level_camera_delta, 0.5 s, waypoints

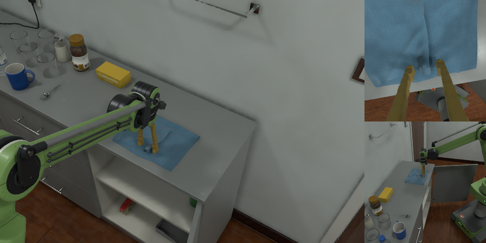R -95 1062 892, 0 100 0, 85 0 -53, 50. Camera 1893, 2 72 69, 100 -3 0

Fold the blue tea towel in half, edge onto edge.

R500506500501500500460
